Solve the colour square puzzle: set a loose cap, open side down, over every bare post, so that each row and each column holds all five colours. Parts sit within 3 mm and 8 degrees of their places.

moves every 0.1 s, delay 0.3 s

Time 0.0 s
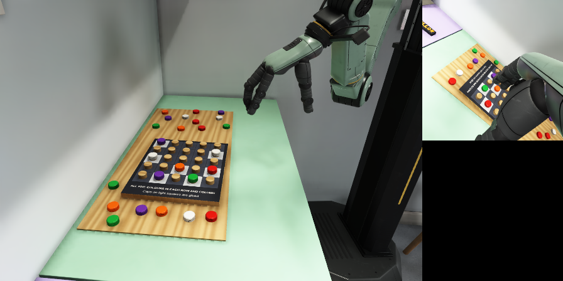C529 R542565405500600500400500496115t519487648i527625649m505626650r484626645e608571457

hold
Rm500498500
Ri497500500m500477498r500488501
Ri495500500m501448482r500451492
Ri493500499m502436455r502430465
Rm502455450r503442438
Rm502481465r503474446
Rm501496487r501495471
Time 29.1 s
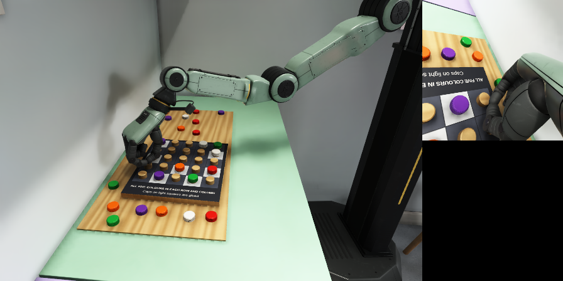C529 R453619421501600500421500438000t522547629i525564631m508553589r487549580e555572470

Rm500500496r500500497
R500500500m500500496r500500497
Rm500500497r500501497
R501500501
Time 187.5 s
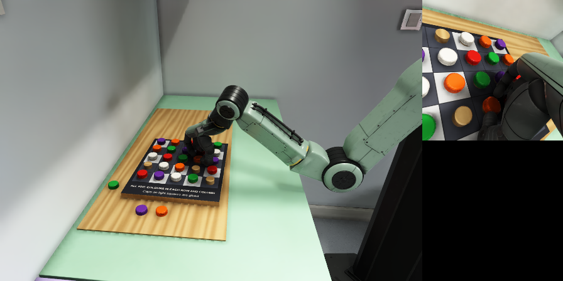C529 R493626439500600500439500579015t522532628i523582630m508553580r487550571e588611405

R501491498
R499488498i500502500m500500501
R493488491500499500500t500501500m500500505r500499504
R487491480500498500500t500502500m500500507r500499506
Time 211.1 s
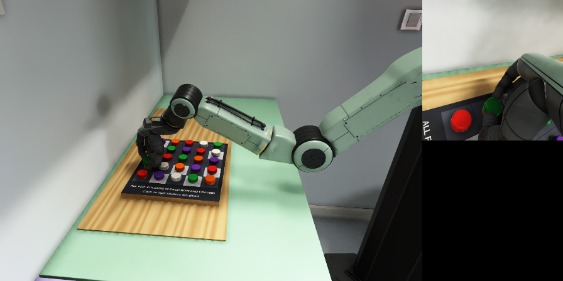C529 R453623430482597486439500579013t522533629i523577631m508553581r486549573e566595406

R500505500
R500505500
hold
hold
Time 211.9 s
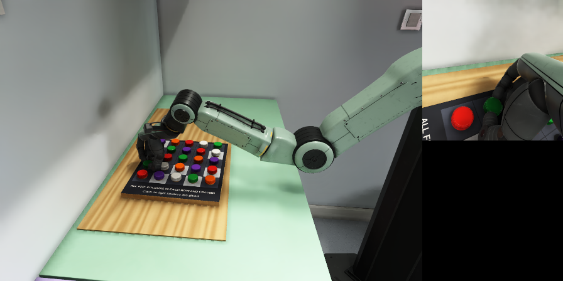C529 R453626431482597486439500579013t522533629i523577631m508553581r486549573e567596406

hold
Rt500498500i500501499
Rt500497500i500502499
Rt500494501i500503500
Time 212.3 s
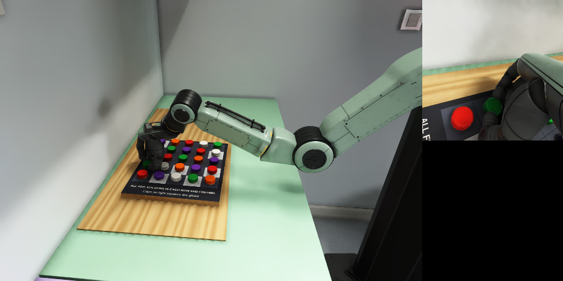C529 R453626431482597486439500579013t522533629i523578632m508553581r486549573e567596406

Rt500494501
R501501498t499493500
Rt499493500
R501499498
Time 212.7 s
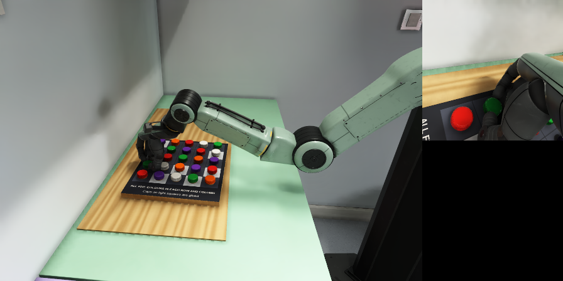C529 R453626431483597486439501579015t522532629i523581631m508553581r486549573e567596406

R501497498t499493501
R501493498
R501489498t499493501i499502500m500500501
R503484499t500499500i499503500m500500504r500499503
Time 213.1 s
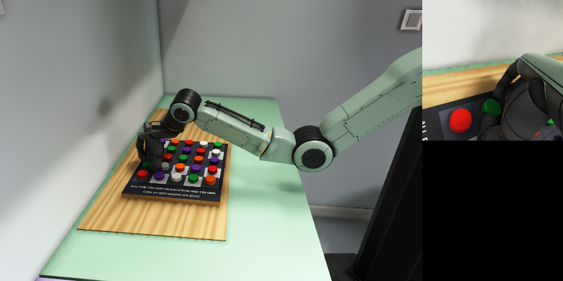C529 R453626431483597485439501579019t522529628i523582631m508553581r486549573e567596407

R509480500501500499500t500502499i499504499m500499506r500499505
R518475500502500498500t500500499i499506499m500500506r501499505
R526470500503500497500t498495506i498508505r501500504
R533470500503500495500t498493510i498509510m500500502r500500502
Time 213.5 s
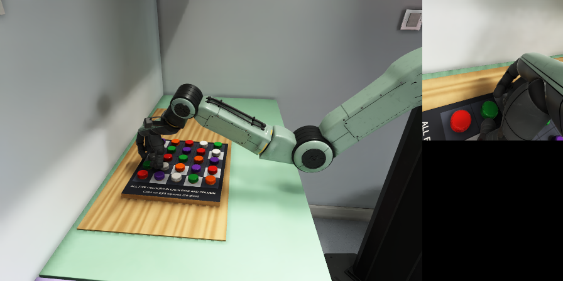C529 R454621430482597486439500579026t521522629i522584631m508553583r486549573e566595406

R539474500503500495500t497495509i498506508
R542480500503500495500t499498504
R544487500504499494500t500499501
R542493499504499494500
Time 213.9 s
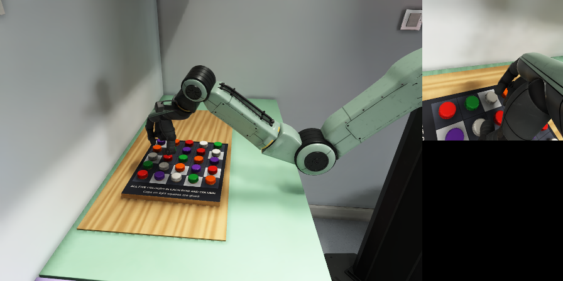C529 R465609430486599490439499579034t520519635i521593636m508553589r487548579e568597406

R537498499503500494500
R530499499502500495500
R524500500502500495500
R517500500502500496500
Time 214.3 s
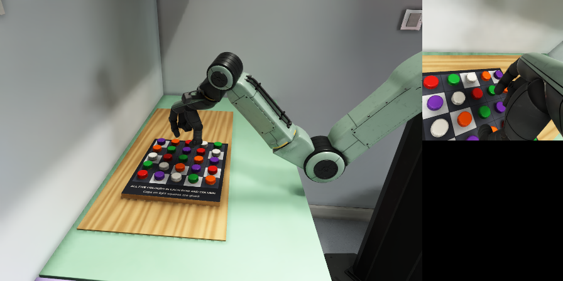C529 R482603431491600495439499579038t519517639i520596640m508552589r486548579e575603404

R510500500502500497500
R505500500
R502501500
hold
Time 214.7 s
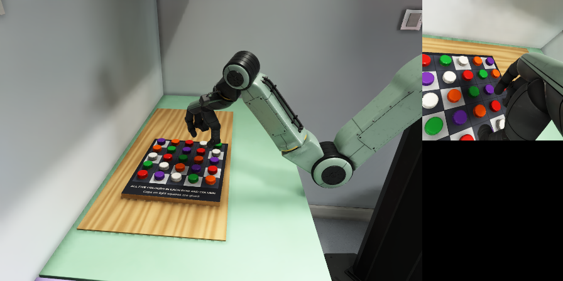C529 R496602431498600499439499579038t519517639i520596640m508552589r486548579e580606403

hold
hold
hold
hold
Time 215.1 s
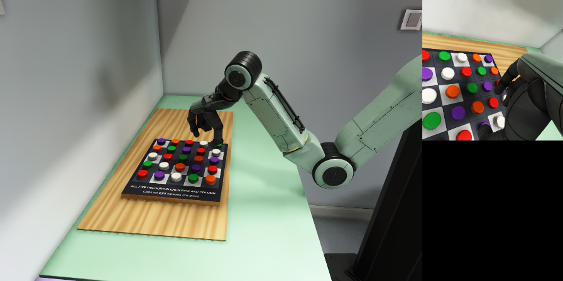C529 R497602431499600500439500579038t519517639i520596640m508552589r486548579e580606403

hold
hold
hold
hold
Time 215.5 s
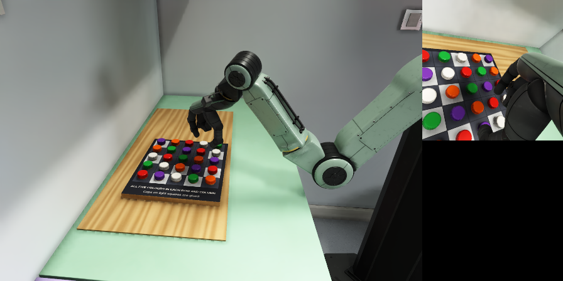C529 R497602431499600500439500579038t519517639i520596640m508552589r486548579e580606403

hold
hold
hold
hold
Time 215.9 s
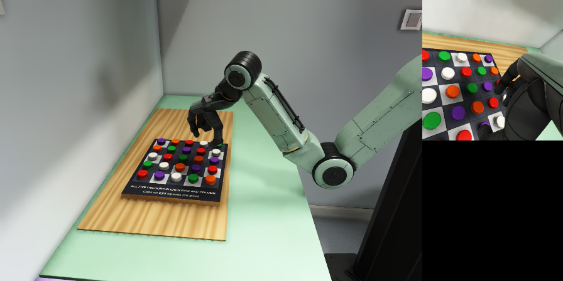C529 R497602431499600500439500579038t519517639i520596640m508552589r486548579e580606403

done
